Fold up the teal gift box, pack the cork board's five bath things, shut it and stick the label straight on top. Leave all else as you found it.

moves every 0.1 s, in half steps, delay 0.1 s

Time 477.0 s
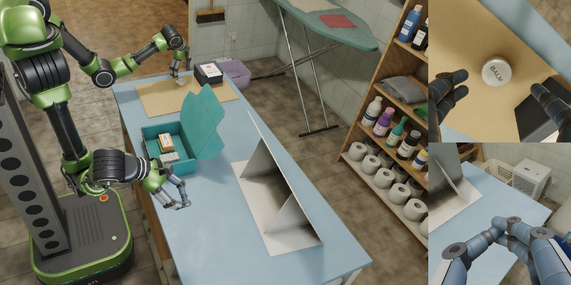C543 R490694396571564472463500407000t500498644i512498643m488498643e406722439 L472737625500600500555500583079t500549645i512453646m488452646e387713579

L498550501t500496500i500504500m500504500
L498528501t500488500i500512500m500512500
L498512501t500488500i500512500m500512500
Lt500488500i500512500m500512500
Lt500496500i500503500m500503500
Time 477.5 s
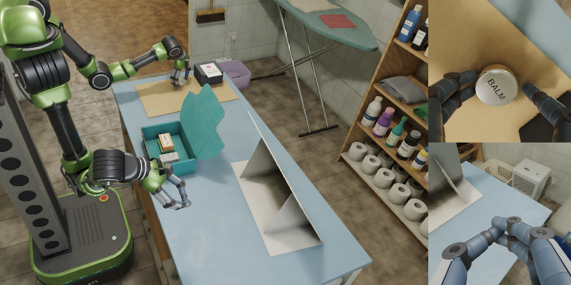C543 R490694396571564472463500407000t500498644i512498643m488498643e406722439 L471748625500600500555500584056t500536645i512463647m488463646e385715578

Lt500487497i500510498m500510498
Lt500475491i500519495m500519495
Lt500468487i500526493m500526493
L498496501
L497478503t500470488i500528492m500528492
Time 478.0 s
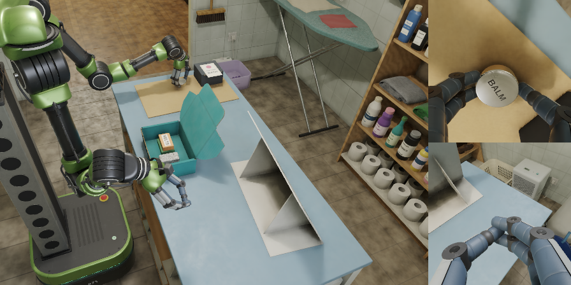C543 R490694396571564472463500407000t500498644i512498643m488498643e406722439 L472748625500600500555500584045t500530644i512467646m488467646e385715578

L496454501
L497410488
L497378465500502500500
L490372425500510500500
L482394387500518500500
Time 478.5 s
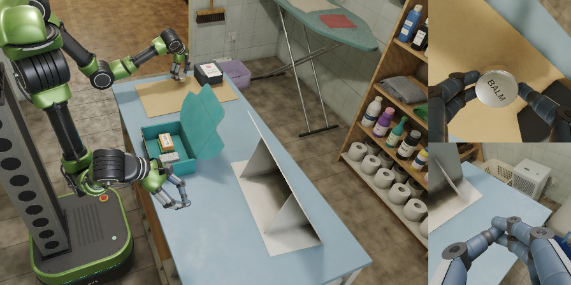C543 R490694396571564472463500407000t500498644i512498643m488498643e406722439 L471737623501600500555499584045t500529644i512467646m488467646e387713579

L469432355501526502500
L461464339499528503500
L454486333499530503500
L453496336498530501500
L453500336498530501500
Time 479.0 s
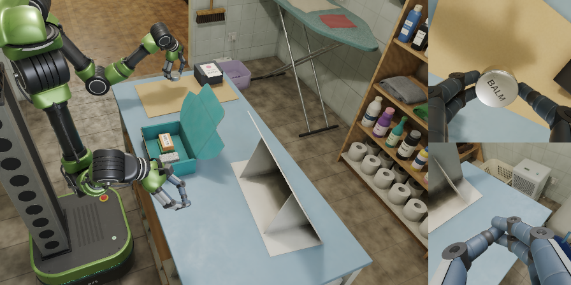C543 R490694396571564472463500407000t500498644i512498643m488498643e406722439 L464722592501600501569499572045t500529644i512467646m488467646e382718566

L455502335498530501500
L465504329498530501500
L477506326498530501500
L498506325498530501500
L513508325498530501500
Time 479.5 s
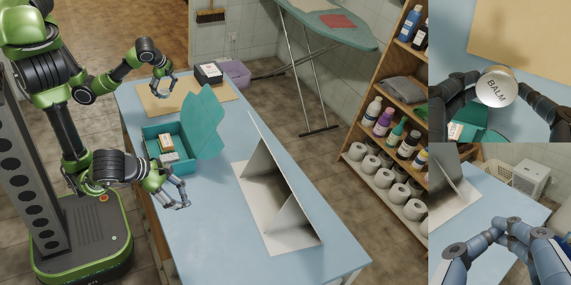C543 R490694396571564472463500407000t500498644i512498643m488498643e406722439 L457722561501600501582499558045t500529644i512467646m488467646e375720558

L524508325498530501500
L527508328498530501500
L530506329498526501500
L532506339498522501500
L522504386
